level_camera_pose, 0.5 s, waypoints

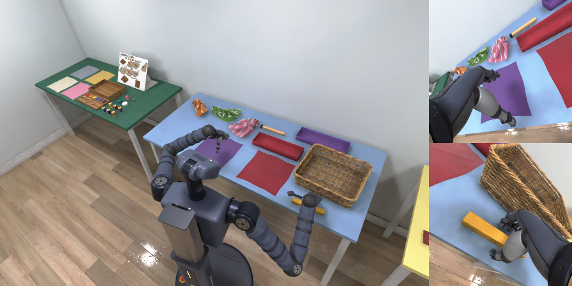R 394 1316 823, 0 100 0, 54 0 84, 56, tips 15 11 124, 21 83 126, 4 83 125, -12 83 122, -27 86 110. L -74 1139 1188, 0 100 0, -40 0 -92, 96, tips 15 12 123, 21 -106 124, 4 -106 125, -13 -107 122, -28 -104 102. Base. Camera 1336, -7 69 72, 99 10 0
R598829456500600500554500584056t500500500i500500500m500500500r500500500l500500500 L481785547500600500460500408096t500500500i500500500m500500500r500500500l500500500 B500500500

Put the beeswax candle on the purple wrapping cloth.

R598829456500600500554500584038t500508500i500489500m500490500r500490500l500493500
